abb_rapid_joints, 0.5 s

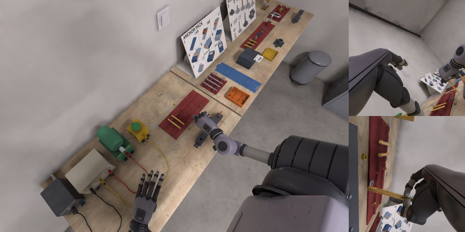R joints -39 27 95 -99 -33 70, 317 -455 914, 43 -80 -41, 90 39 19, 0, tips 16 36 108, 22 55 109, 5 44 65, -12 42 57, -28 40 52. L joints -28 -9 116 94 -75 -95, 275 -42 994, 31 -85 -43, -15 40 -91, 96, tips 15 12 123, 26 -105 124, 5 -106 125, -16 -106 122, -40 -102 103. Torso joints 576. Base. Head -52 63. Camera 199 -50 1669, 28 -36 -89, -78 -62 0
T_ROB_R: MoveAbsJ [-38.9,27.5,95.3,-98.5,-33.2,69.8], vmax, fine, tool0;
T_ROB_R: g_MoveTo 0.0;
T_ROB_R: Set_thumb [15.7,36.3,108.4];
T_ROB_R: Set_index [21.6,54.8,109.5];
T_ROB_R: Set_middle [5.0,44.4,64.5];
T_ROB_R: Set_ring [-11.7,42.0,56.9];
T_ROB_R: Set_little [-27.6,39.5,52.0];
T_ROB_L: MoveAbsJ [-28.1,-9.5,116.4,94.5,-74.8,-95.3], vmax, fine, tool0;
T_ROB_L: g_MoveTo 96.0;
T_ROB_L: Set_thumb [15.0,12.0,123.1];
T_ROB_L: Set_index [25.9,-105.4,124.4];
T_ROB_L: Set_middle [5.0,-106.2,125.3];
T_ROB_L: Set_ring [-16.1,-106.3,121.7];
T_ROB_L: Set_little [-39.7,-102.0,103.2];
Set_torso [575.6];
Set_base [0.0,0.0,0.0];
Set_head [-51.6,63.0];

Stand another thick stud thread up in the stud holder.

T_ROB_R: MoveAbsJ [-42.8,32.4,94.2,-113.8,-38.9,81.5], vmax, fine, tool0;
T_ROB_R: g_MoveTo 0.3;
T_ROB_R: Set_thumb [16.6,39.5,107.2];
T_ROB_R: Set_index [21.6,50.1,106.6];
T_ROB_R: Set_middle [5.0,44.7,64.6];
T_ROB_R: Set_ring [-11.6,42.3,56.7];
T_ROB_R: Set_little [-27.4,39.8,51.7];
T_ROB_L: MoveAbsJ [-28.1,-9.5,116.4,94.4,-74.8,-95.3], vmax, fine, tool0;
T_ROB_L: Set_thumb [15.0,11.9,123.1];
Set_base [0.0,0.1,0.0];
